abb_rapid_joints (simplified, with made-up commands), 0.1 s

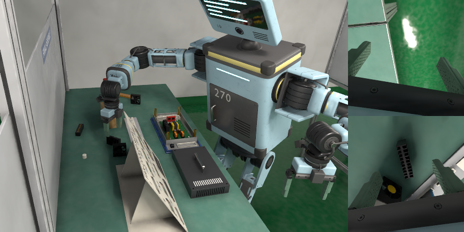R joints 91 61 -92 96 84 -79 -80, 463 -378 86, -1 1 -100, -90 -43 0, 83. L joints 109 102 -96 133 89 -91 79, 262 451 184, 1 1 -100, -74 68 0, 110. Torso joints 499. Base. Camera 1061 697 806, -60 -65 -46, -76 65 6
T_ROB_R: MoveAbsJ [91.3,61.4,-92.2,96.2,84.2,-79.0,-80.0], v10, fine, tool0;
T_ROB_R: g_MoveTo 83.3;
T_ROB_L: MoveAbsJ [109.0,101.7,-96.0,133.1,88.9,-91.4,78.8], v10, fine, tool0;
T_ROB_L: g_MoveTo 110.0;
Set_torso [499.3];
Set_base [0.0,0.0,0.0];

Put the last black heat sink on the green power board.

T_ROB_R: MoveAbsJ [89.2,60.7,-92.6,94.9,83.1,-76.8,-80.0], v150, fine, tool0;
T_ROB_R: g_MoveTo 43.3;
Set_base [-0.1,-0.1,0.0];
